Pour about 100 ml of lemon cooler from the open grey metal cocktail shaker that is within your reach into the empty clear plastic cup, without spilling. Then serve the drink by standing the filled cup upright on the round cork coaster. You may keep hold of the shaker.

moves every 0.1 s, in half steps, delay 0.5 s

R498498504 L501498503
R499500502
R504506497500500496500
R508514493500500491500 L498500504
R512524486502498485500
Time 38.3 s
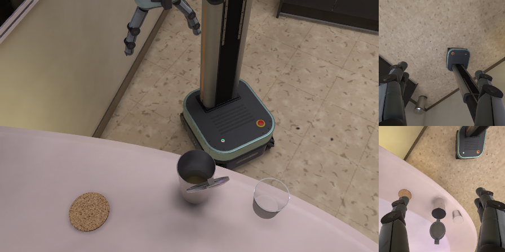C557 R486629381500600500589500545126t500425646i512574647m488574647e436588441 L658640489500600500411500455126t500575645i512426647m488426647e674567566

R519536478503498479500
R525544475503498474500e505578478
R532550474504498472500e508596477
R539554476504498472500e514596478
R539554478504498472500e520582481
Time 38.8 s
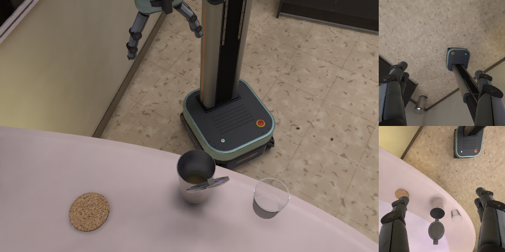C557 R487631380504600501589496546126t500425646i512574647m488574647e436590441 L658640489500600500411500455126t500575645i512426647m488426647e674567566

R539550483505500475500
R536542488503500479500
R532532492502498483500
R523522496502498488500
R514512499
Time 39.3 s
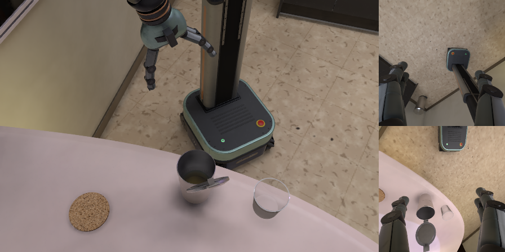C557 R496645373528596504584473547126t500425646i512574647m488574647e438610435 L658640489500600500411500455126t500575645i512426647m488426647e674567566

hold
hold
hold
hold
hold
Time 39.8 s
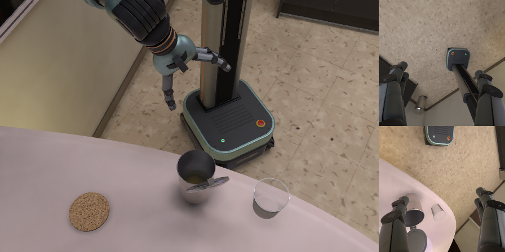C557 R504654370543590508578459547126t500425646i512574647m488574647e443625432 L658640489500600500411500455126t500575645i512426647m488426647e674567566

R497496505
hold
hold
hold
R505506503498498495500
R511520501500496488500
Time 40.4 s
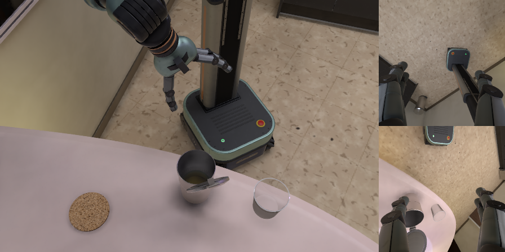C557 R504654370543590508578459547126t500425646i512574647m488574647e444626432 L658640489500600500411500455126t500575645i512426647m488426647e674567566

R521540500496494477500
R531558497493492467500
R541572493485492460500
R544582490477498455500
R541584488469506458500
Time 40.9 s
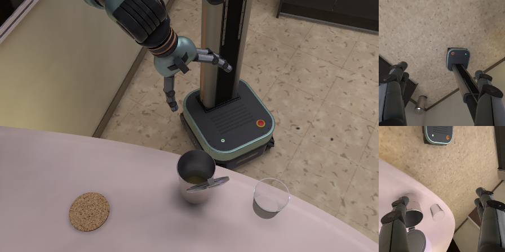C557 R505655370545589508577457548126t500425646i512574647m488574647e443625433 L658640489500600500411500455126t500575645i512426647m488426647e674567566

R533576486465514465500
R526564489464522474500
R520560493462528481500
R513552498463532489500
R506544501464534494500
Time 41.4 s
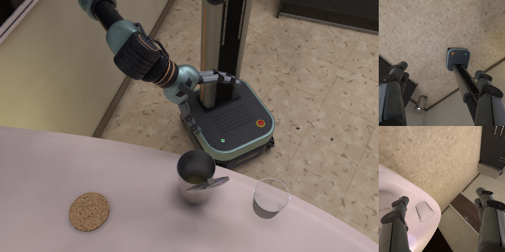C557 R515673367571570501557441557126t500425646i512574647m488574647e440627438 L658640489500600500411500455126t500575645i512426647m488426647e674567566

R500532504470532501500
R493524508474532506500
R489514508477530508500
R485506506482528508500
R483502502484526509500
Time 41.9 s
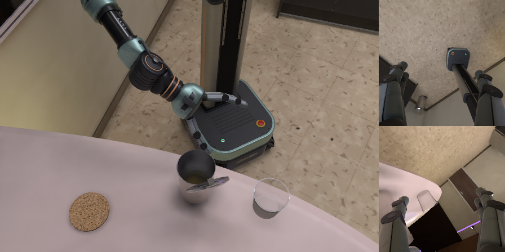C557 R521689364579550464560451563126t500425646i512574647m488574647e436628446 L658640489500600500411500455126t500575645i512426647m488426647e674567566

R481502501484524512500
R470500493484528516500
R450494475482538524500
R438492459484542530500
R439492448487534527500
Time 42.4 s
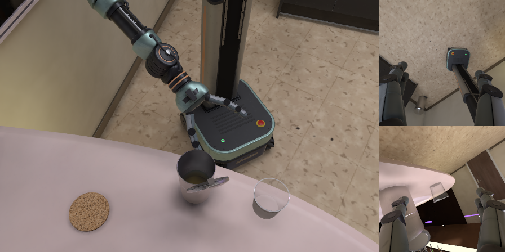C557 R518693364562543435578467553126t500425646i512574647m488574647e434629451 L658640489500600500411500455126t500575645i512426647m488426647e674567566

R449494447491524520500
R464496457493514512500
R480498475496508507500
hold
hold
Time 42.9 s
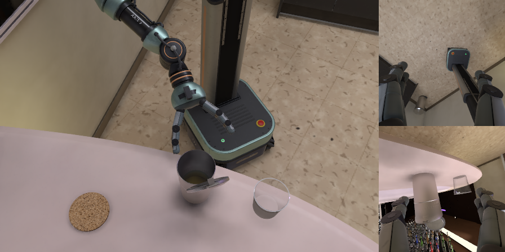C557 R506693357530542414595491529126t500425646i512574647m488574647e435637457 L658640489500600500411500455126t500575645i512426647m488426647e674567566

hold
hold
R500500491t500505500i500495500m500495500
R504504477
R507510458
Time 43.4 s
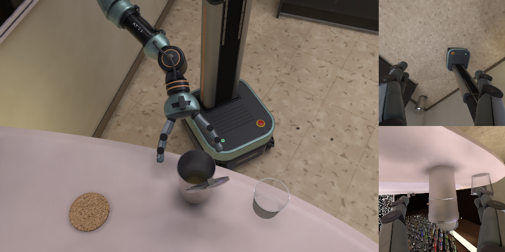C557 R499693349519541411598500520126t500425646i512574647m488574647e439645458 L658640489500600500411500455126t500575645i512426647m488426647e674567566

R512514445t500504500i500496500m500496500
R513514448i500496500m500496500
R511512460t500503500i500496500m500496500
R506510473t500503500i500496500m500496500
R503506481t500503500i500496500m500496500
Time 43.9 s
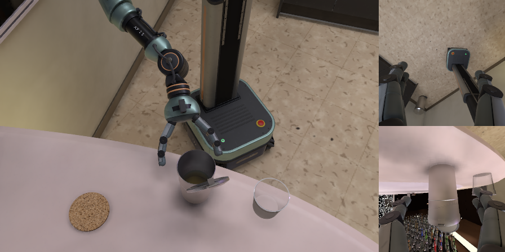C557 R500694345519540410598500520122t500430646i512569647m488569647e441649459 L658640489500600500411500455126t500575645i512426647m488426647e674567566

Rt500503500i500496500m500496500
R501498498t500503500i500496500m500496500
Rt500503500i500496500m500496500
Rt500503500i500496500m500496500
Rt500503500i500496500m500496500
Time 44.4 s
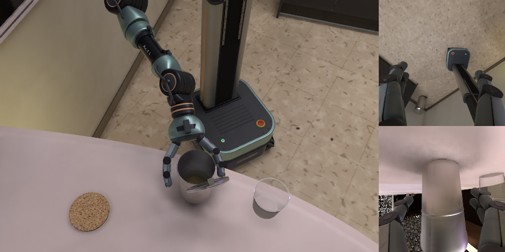C557 R503697334519540410598500520112t500434646i512563647m488563647e453662456 L658640489500600500411500455126t500575645i512426647m488426647e674567566

Rt500503500i500496500m500496500
Rt500503500i500496500m500496500
Rt500503500i500496500m500496500
Rt500503500i500496500m500496500
Rt500504500i500496500m500496500
Ri500496500m500496500
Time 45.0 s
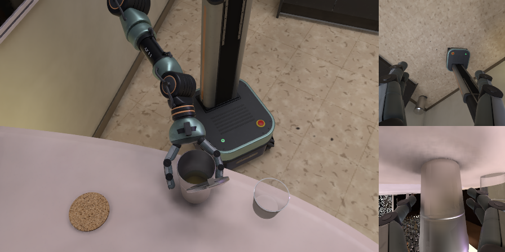C557 R503698333518540410598500520099t500440646i512556647m488556647e455664455 L658640489500600500411500455126t500575645i512426647m488426647e674567566

Rt500504500i500496500m500496500
Rt500504500i500496500m500496500
Ri500496500m500496500
Rt500504500i500496500m500496500
Rt500504500i500495500m500495500
Rm500500499
Rt500504500i500501500m500501500
Rt500500499
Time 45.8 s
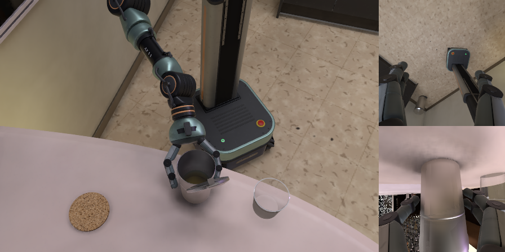C557 R503698333518540410598500520084t500447646i512548647m488548647e455664455 L658640489500600500411500455126t500575645i512426647m488426647e674567566

Rt500510499i500491499m500490500
Rt500523497i500481498m500480498
Rt500532494i500473496m500473496
Ri500475496m500475496
R499490502t500534493i500473496m500473496
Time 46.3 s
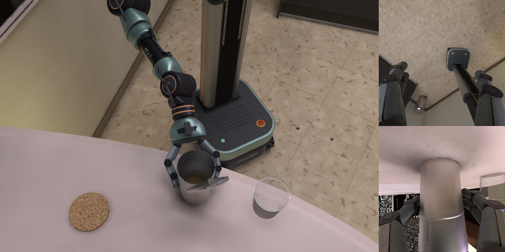C557 R503698333518540410598500520077t500451646i512545647m488546646e455664455 L658640489500600500411500455126t500575645i512426647m488426647e674567566

R500482500
R505468496499498506500
R510458490498498512500
R514458487496500520500
R515470485492500527500
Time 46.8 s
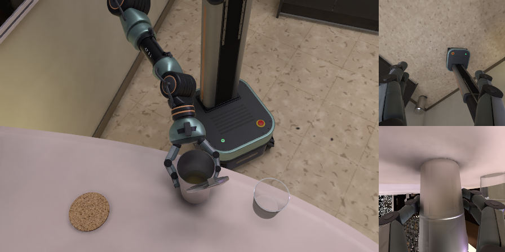C557 R503698333518540410598500520072t500454645i512543647m488543647e455664455 L658640489500600500411500455126t500575645i512426647m488426647e674567566

R516476484492500532500
R517480482491500534500
R517484482492500532500
R518488485493500533500
R519488483493500533500 L500498504
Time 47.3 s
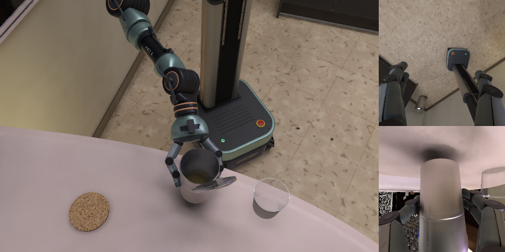C557 R504691330515541410598509520072t500454645i512543647m488543647e456663452 L658640489500600500411500455126t500575645i512426647m488426647e674567566

R519488483491500534500
R519490483491500534500
R520490484491500534500
R522492485493500533500
R521494487493500533500
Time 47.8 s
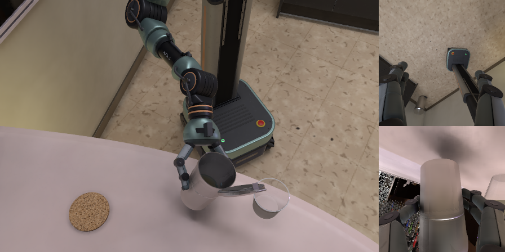C557 R508687325503538408590538519072t500454645i512543647m488543647e469671449 L658640489500600500411500455126t500575645i512426647m488426647e674567566

R523494487492500532500
R524494490492500532500
R524496493493500530500
R522496498493500526500
R515496502495500518500
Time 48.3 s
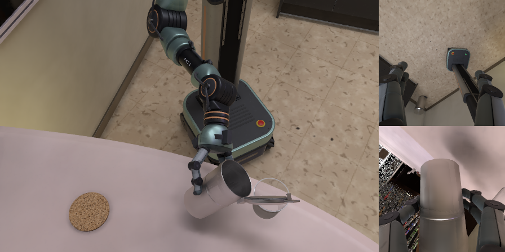C557 R513686319493531405574565516072t500454645i512543647m488543647e483676447 L658640489500600500411500455126t500575645i512426647m488426647e674567566

R510496503497500510500
hold
R500496504499500502500
hold
hold
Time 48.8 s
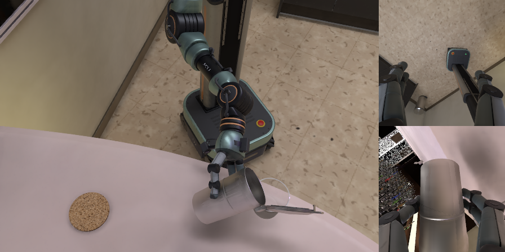C557 R519685316485522404553584511072t500455645i512543647m488544647e496678446 L658640489500600500411500455126t500575645i512426647m488426647e674567566

hold
hold
hold
hold
hold
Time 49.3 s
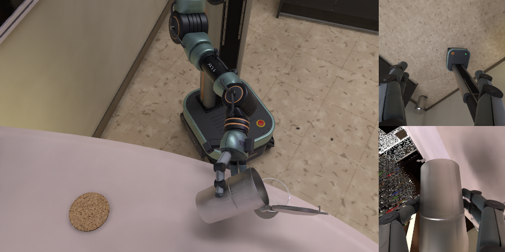C557 R521685316484520403548587510072t500455645i512543647m488544647e498678446 L658640489500600500411500455126t500575645i512426647m488426647e674567566

hold
hold
hold
hold
R499496502499500502500
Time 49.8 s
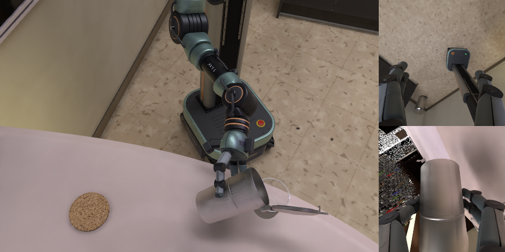C557 R521685316484520403548587510072t500455645i512543647m488544647e498678446 L658640489500600500411500455126t500575645i512426647m488426647e674567566

R501494503499500506500
R503494504498500508500
R503492504496500507500
R503492504495500509500
R501492503497500510500
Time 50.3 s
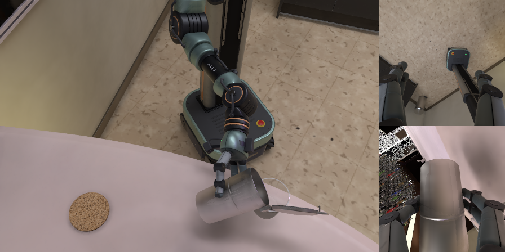C557 R521685316484520403548587510072t500455645i512543647m488544647e498678446 L658640489500600500411500455126t500575645i512426647m488426647e674567566

R501492503498500508500
R501492503498500508500
R501492503498500508500
R498492504499500506500
R498492504499500506500
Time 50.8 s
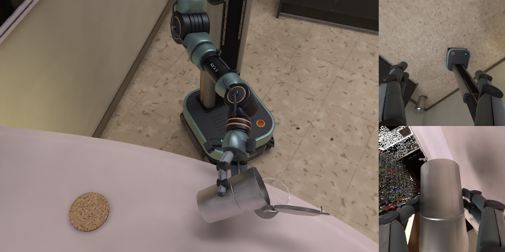C557 R522684316483517403542590508072t500455645i512543647m488544647e499678446 L658640489500600500411500455126t500575645i512426647m488426647e674567566

R498494504499500506500
R501494503496500507500
R501492503496500507500
R501492503499500506500
R499492502499500506500
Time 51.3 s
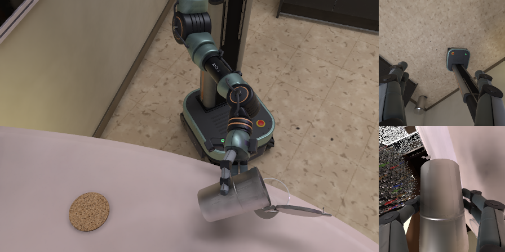C557 R522683316482514403535593507072t500455645i512543647m488544647e500679446 L658640489500600500411500455126t500575645i512426647m488426647e674567566

R499494502499500506500
R498494504497500505500
R500492504497500505500
R501494503499500506500
R501492503499500506500
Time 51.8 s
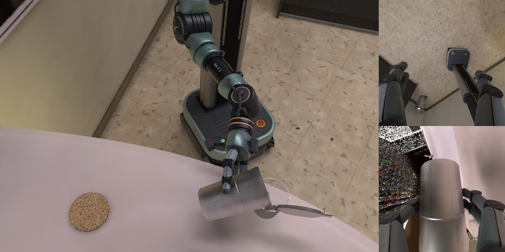C557 R522683316481512403529595506072t500455645i512543647m488544647e501679446 L658640489500600500411500455126t500575645i512426647m488426647e674567566

R499494502497500505500
R498494504498500504500
hold
hold
hold
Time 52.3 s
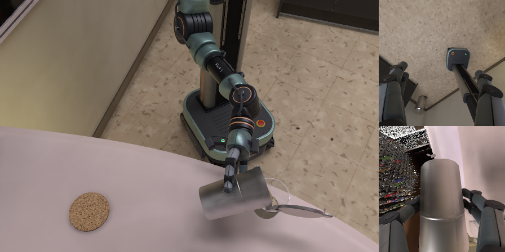C557 R523682316481509402523597505072t500455645i512543647m488544647e501679447 L658640489500600500411500455126t500575645i512426647m488426647e674567566

R499496502
hold
hold
hold
hold
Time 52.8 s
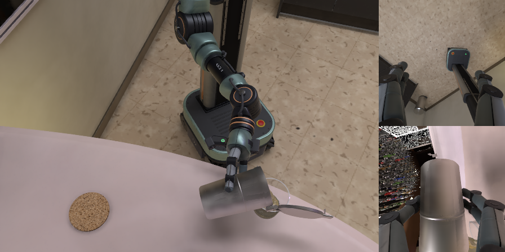C557 R523681316480508402521598504072t500455645i512543647m488544647e502679447 L658640489500600500411500455126t500575645i512426647m488426647e674567566

hold
hold
hold
hold
hold
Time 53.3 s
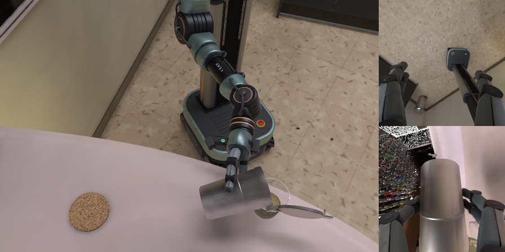C557 R523681316480508402521598504072t500455645i512543647m488544647e502679447 L658640489500600500411500455126t500575645i512426647m488426647e674567566

hold
hold
hold
hold
hold
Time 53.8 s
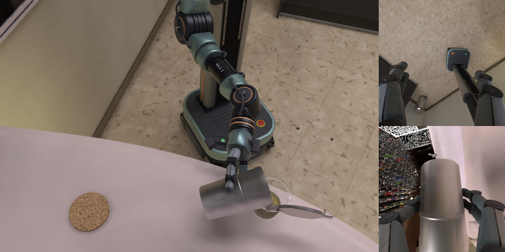C557 R523681316480508402521598504072t500455645i512543647m488544647e502679447 L658640489500600500411500455126t500575645i512426647m488426647e674567566

hold
hold
hold
hold
hold
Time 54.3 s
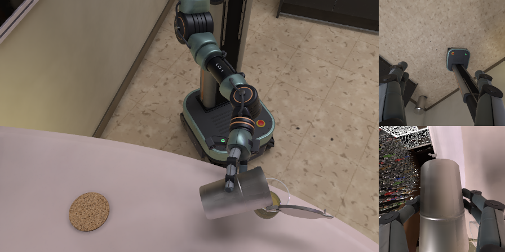C557 R523681316480508402521598504072t500455645i512543647m488544647e502679447 L658640489500600500411500455126t500575645i512426647m488426647e674567566

hold
hold
hold
hold
hold
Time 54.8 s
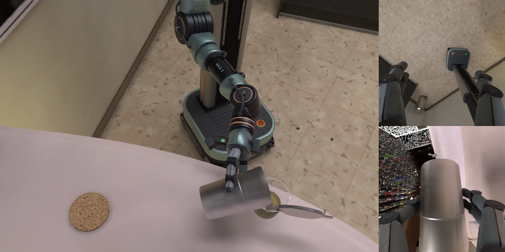C557 R523681316480508402521598504072t500455645i512543647m488544647e502679447 L658640489500600500411500455126t500575645i512426647m488426647e674567566

hold
hold
hold
hold
hold
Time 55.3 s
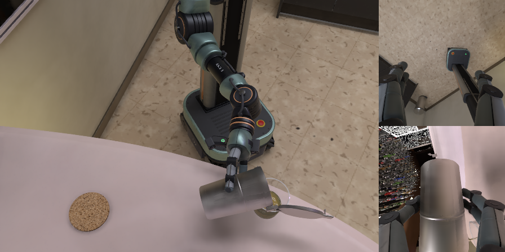C557 R523681316480508402521598504072t500455645i512543647m488544647e502679447 L658640489500600500411500455126t500575645i512426647m488426647e674567566

hold
hold
hold
hold
hold
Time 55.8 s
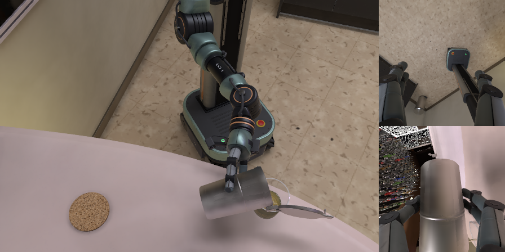C557 R523681316480508402521598504072t500455645i512543647m488544647e502679447 L658640489500600500411500455126t500575645i512426647m488426647e674567566

hold
hold
hold
hold
hold
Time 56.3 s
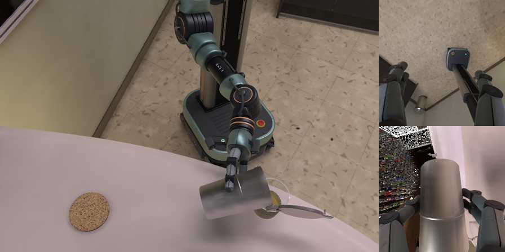C557 R523681316480508402521598504072t500455645i512543647m488544647e502679447 L658640489500600500411500455126t500575645i512426647m488426647e674567566

hold
hold
hold
hold
hold
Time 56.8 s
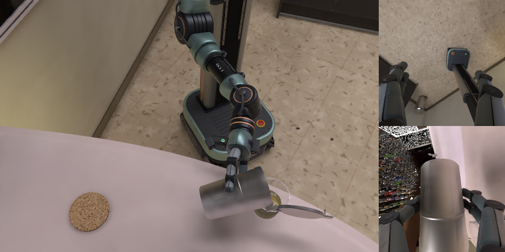C557 R523681316480508402521598504072t500455645i512543647m488544647e502679447 L658640489500600500411500455126t500575645i512426647m488426647e674567566

hold
hold
hold
hold
hold
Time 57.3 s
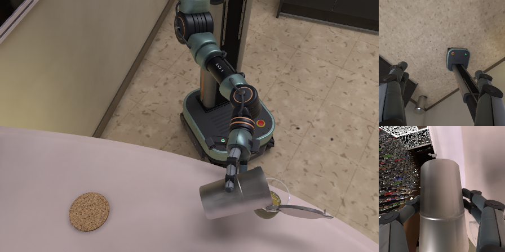C557 R523681316480508402521598504072t500455645i512543647m488544647e502679447 L658640489500600500411500455126t500575645i512426647m488426647e674567566

hold
hold
hold
hold
hold
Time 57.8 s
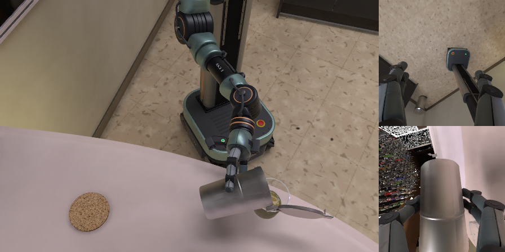C557 R523681316480508402521598504072t500455645i512543647m488544647e502679447 L658640489500600500411500455126t500575645i512426647m488426647e674567566

hold
hold
hold
hold
hold
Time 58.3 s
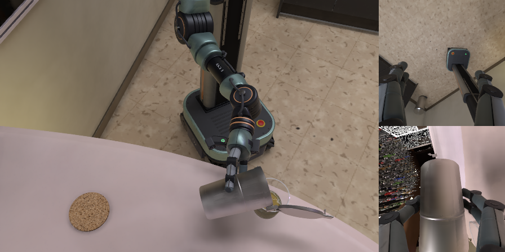C557 R523681316480508402521598504072t500455645i512543647m488544647e502679447 L658640489500600500411500455126t500575645i512426647m488426647e674567566

hold
hold
hold
hold
hold
